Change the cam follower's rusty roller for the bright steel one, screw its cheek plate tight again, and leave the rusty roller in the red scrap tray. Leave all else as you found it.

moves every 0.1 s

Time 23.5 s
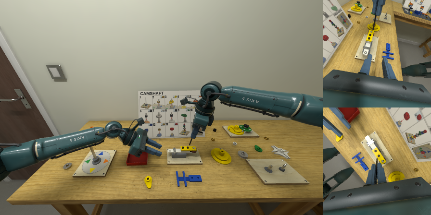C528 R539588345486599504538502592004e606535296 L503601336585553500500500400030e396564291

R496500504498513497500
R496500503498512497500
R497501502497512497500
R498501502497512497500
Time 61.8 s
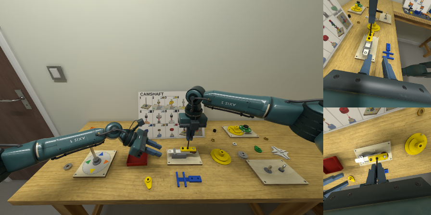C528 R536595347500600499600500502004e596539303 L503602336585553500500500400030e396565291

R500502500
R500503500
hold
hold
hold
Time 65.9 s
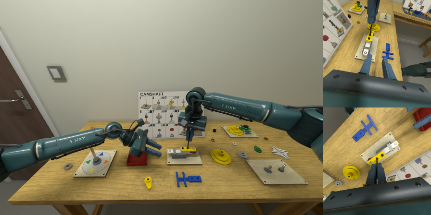C528 R535595347500600502406500535004e597544303 L503602336585553500500500400030e396565292

R500505500500473500500
R500505500499473500500
R500505500499473500500
R501503499500481500500
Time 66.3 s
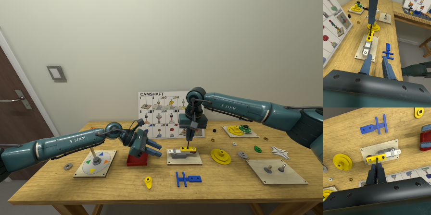C528 R535595347500600501400500497004e597544303 L503602336585553500500500400030e396565292

R501500499500493500500
R500499499500501499500
R500499500499504499500
R501498500499504500500
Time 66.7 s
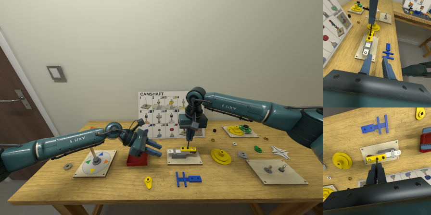C528 R535595347500600501400500498004e597544303 L503602336585553500500500400030e396565291

R500497499500502500500
R499496500
R499496500
hold
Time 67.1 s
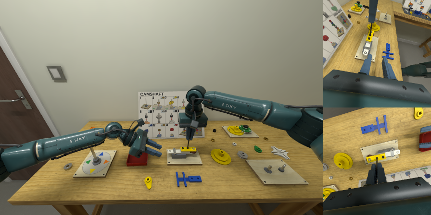C528 R535594347500600501400500499004e597544303 L503602336585553500500500400030e396565291

hold
R500500500
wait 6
R500500500500510500500
R500500500500527500500
R500500500500538500500
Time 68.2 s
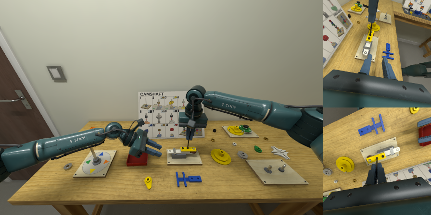C528 R535594347500600501402500518004e597544303 L503602336585553500500500400030e396565291

R500500500500541500500
R500500500500541500500
R500500500500542500500
R500500500500542500500
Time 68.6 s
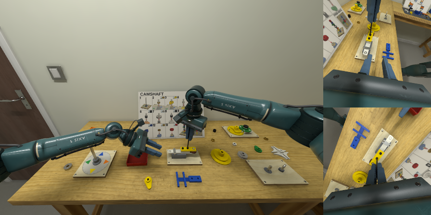C528 R535594347501600501432500573004e596543303 L503602336585553500500500400030e396565291

R500500500500542500500
R500500500500542500500
R500500500500542500500e501496499
R501500500500542500500
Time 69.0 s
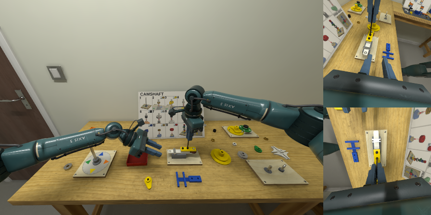C528 R536594347501600500489500599004e596543303 L503602336585553500500500400030e396565291

R500499500500541500500
R500500499500542500500
R500500500500542500500
R500500500500541500500
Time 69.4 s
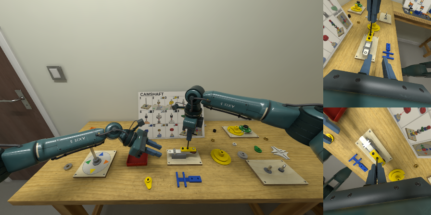C528 R536594347501600499550500586004e596543303 L503602336585553500500500400030e396565291

R500500500500542500500
R500501500500542500500
R501500500500542500500
R501500500500542500500e501496499
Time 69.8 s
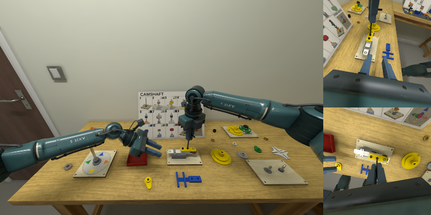C528 R536594347500600499592500539004e596543303 L503602336585553500500500400030e396565291

R500500500500542500500
R499500500500532500500
R500500500500515500500
hold
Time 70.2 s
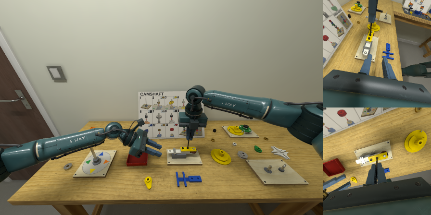C528 R536594347500600499600500494004e596541303 L503601336585553500500500400030e396565291

hold
hold
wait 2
R500502500
R500503500
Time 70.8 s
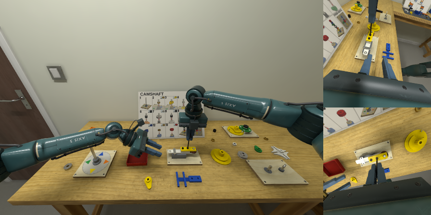C528 R537595347500600499600500495004e596541303 L503602336585553500500500400030e396565291

R500503500
R500503500
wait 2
R500504500
hold
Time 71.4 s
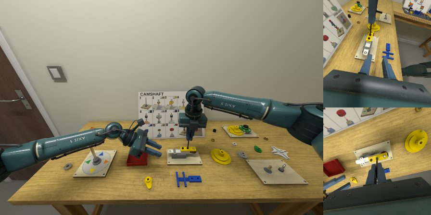C528 R536595347500600499600500495004e596542303 L503602336585553500500500400030e396565292

R500503500
hold
R500502500
hold
R501504500
hold
R500505500
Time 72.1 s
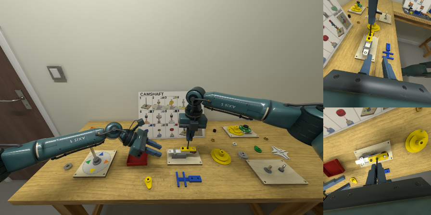C528 R537595347499600499600501495004e597542303 L503602336585553500500500400030e396565292

R500505500500494499500
R500505500500484499500
R501505500499476500500
R501505500499474500500
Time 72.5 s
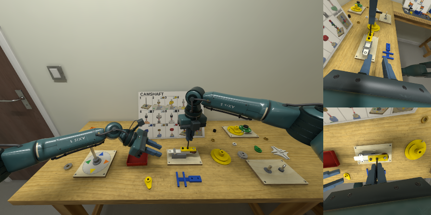C528 R536595347500600499598500521004e596542303 L503602336585553500500500400030e396565292

R501505500500473500500
R501505500500473500500
R501505500500473500500
R501505501499474500500
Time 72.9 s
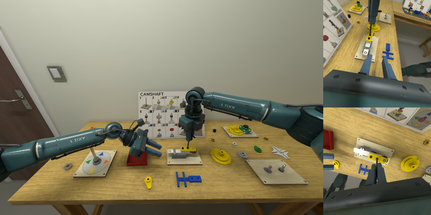C528 R536595347500600500582500557004e597543303 L503602336585553500500500400030e396565292

R500505501499473499500
R500505500500473499500
R500505500500474500500
R500505500500474500500
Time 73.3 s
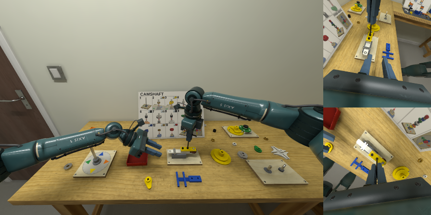C528 R536595348501600500554500584004e596543303 L503602336585553500500500400030e396565292

R501505500500473500500
R501505500499473500500
R501505500499474500500
R501505500500474500500
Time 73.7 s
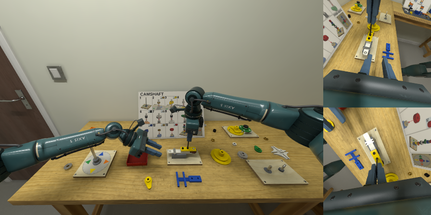C528 R536595347501600500516500599004e596544303 L503602336585553500500500400030e396565292

R501505500500473500500
R501505501499473500500
R500505501499473499500
R500505500500474499500
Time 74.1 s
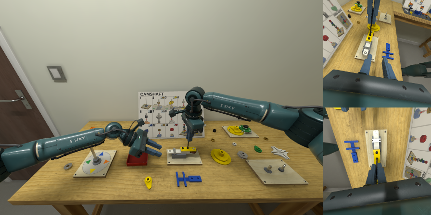C528 R536595348501600500476500597004e596544303 L503601336585553500500500400030e396565292

R500505500500474500500
R500505500500473500500
R501505500500473500500
R501505501499474500500
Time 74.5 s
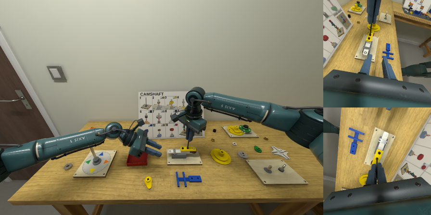C528 R536595348501600501440499580004e597545303 L503601336585553500500500400030e396565292

R501505500499473500500
R501505500500473500500
R501505500500474500500
R500505500500474499500
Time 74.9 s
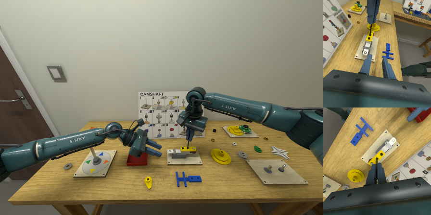C528 R536595347500600501414499550004e597545303 L503601336585553500500500400030e396565292

R500505500500473499500
R500505500500473499500
R500505500500473500500
R500505500500473500500
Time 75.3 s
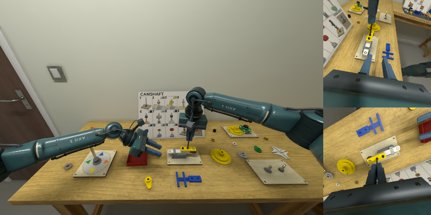C528 R535595347500600502401500512004e597545303 L503601336585553500500500400030e396565292

R500502500499481500500
R501499500499493500500
R501499499500501500500
R501499499500504500500
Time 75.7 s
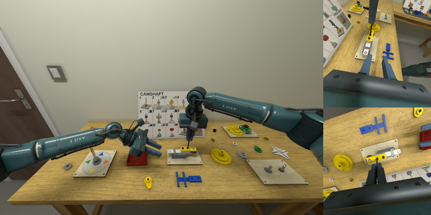C528 R536595347499600502400499503004e598545302 L503601336585553500500500400030e396565291

R500498500500504499500
R499497500
R499496500
R500496499
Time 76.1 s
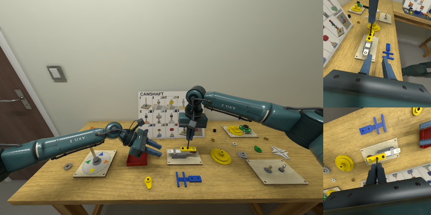C528 R535594347500600501400500506004e597545303 L503601336585553500500500400030e396565291

hold
R500499500
hold
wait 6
R500500500500510500500
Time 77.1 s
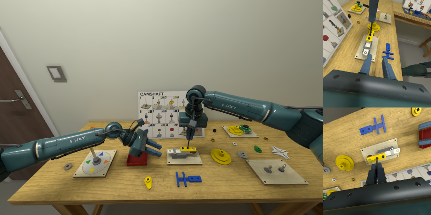C528 R535594347500600501400500506004e597545303 L503602336585553500500500400030e396565291

R500500500500527500500
R500500500500538500500
R500500500500541500500
R500500499500541500500
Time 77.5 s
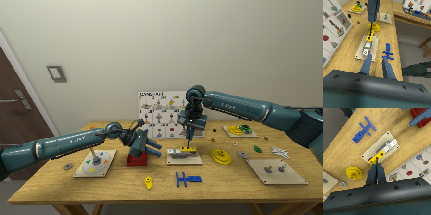C528 R535594347501600501416500554004e597545303 L503602336585553500500500400030e396565291

R500500499500542500500
R500500500500541500500
R501500500500541500500
R501500500500542500500
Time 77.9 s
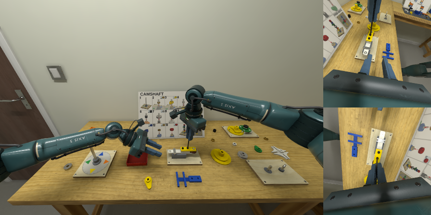C528 R536594347501600500464500593004e596545303 L503602336585553500500500400030e396565291

R501500500500542500500
R500500500500541500500e501496499
R500500500500542500500
R500500500500543500500
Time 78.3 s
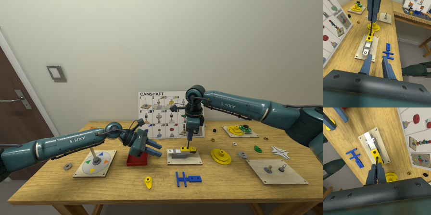C528 R536593347501600499527500596004e596544303 L503602336585553500500500400030e396565291

R500500500500542500500
R500500500500541500500
R500500500500541500500
R500500500500542500500
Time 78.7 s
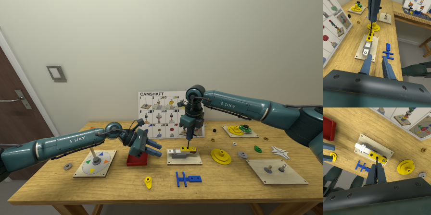C528 R537593347501600499580500561004e596544303 L503601336585553500500500400030e396565291

R500500500500542500500
R500500500500541500500
R500500500500542500500
R500500500500532500500
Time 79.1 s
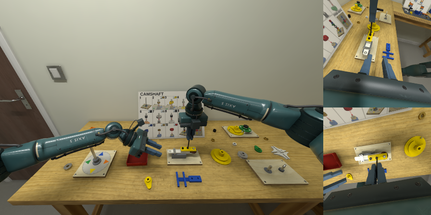C528 R537593347500600499600500501004e597544303 L503601336585553500500500400030e396565291

R499500500500515499500
hold
R500500500500500500500
hold
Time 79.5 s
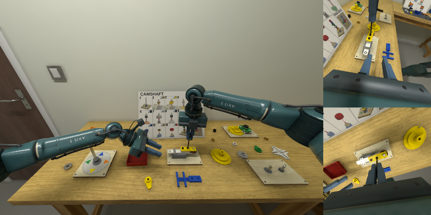C528 R537593346500600499599500487004e596544303 L503602336585553500500500400030e396565291

hold
hold
hold
R500499500
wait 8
R499500501
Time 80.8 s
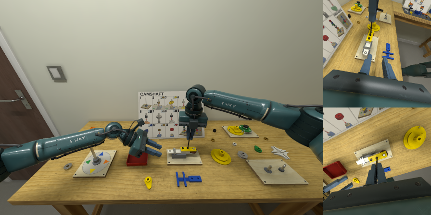C528 R537593346500600499599500488004e596543303 L503602336585553500500500400030e396565291

hold
hold
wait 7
R500501500
R500502500
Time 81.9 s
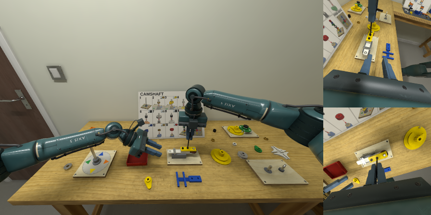C528 R536594347500600499599500488004e596544303 L503602336585553500500500400030e396565291

R501503500
R501503500
R500503500
R500503500
